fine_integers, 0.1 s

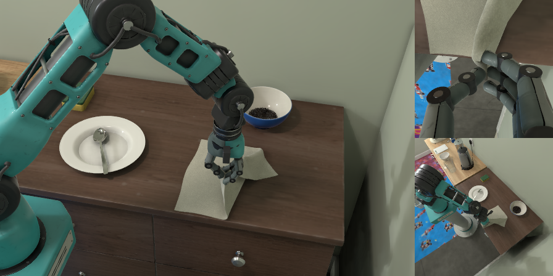R 289 -391 111, 0 1 -100, 17 -99 -1, 0, tips 0 -6 120, 19 5 121, 0 9 123, -19 4 121. Camera -541 -486 962, 74 12 -67, 19 -98 3
28943,-39147,11136,-31232,-2635,-19,0,0,-556,11979,1935,483,12140,0,914,12321,-1935,443,12134

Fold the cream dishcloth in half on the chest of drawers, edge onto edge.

28671,-37782,10236,-31121,-3724,-15,13,0,-192,11824,1935,349,12095,0,406,12161,-1935,375,12134
